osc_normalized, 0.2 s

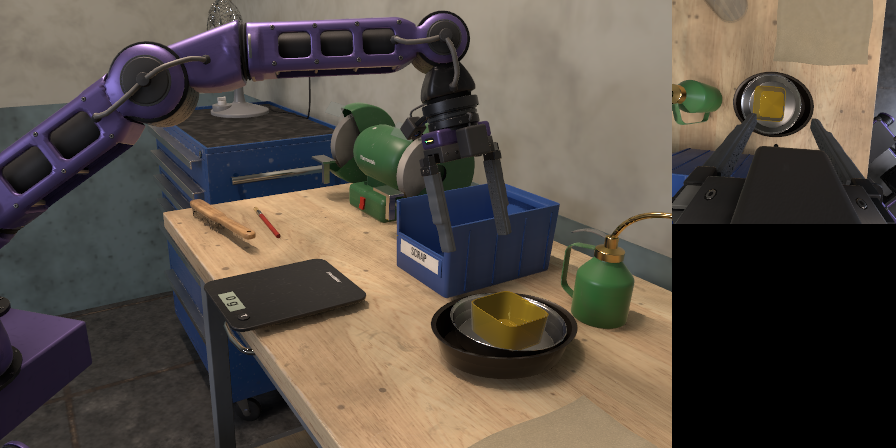R 662 237 166, 28 -19 -94, -70 -71 -7, 80. Camera 694 -479 444, -27 89 -36, 96 29 0

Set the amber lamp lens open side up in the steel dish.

done
